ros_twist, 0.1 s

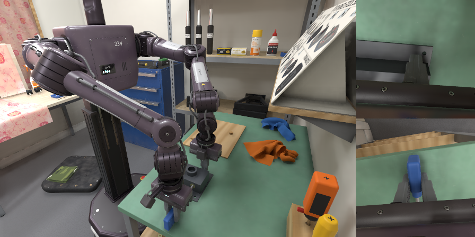R 600 -152 28, 0 0 -100, -98 -18 0, 17. L 562 70 34, 0 0 -100, 98 18 0, 0. Camera 873 -403 534, -61 66 -44, 74 67 -4

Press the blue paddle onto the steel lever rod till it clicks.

right_twist: {linear: {x: -0.007, y: 0.020, z: 0.000}, angular: {x: 0.00, y: 0.00, z: 0.00}}
right_gripper: {position: 0.000}
left_twist: {linear: {x: 0.000, y: 0.000, z: 0.000}, angular: {x: 0.00, y: 0.00, z: 0.00}}
left_gripper: {position: 0.000}
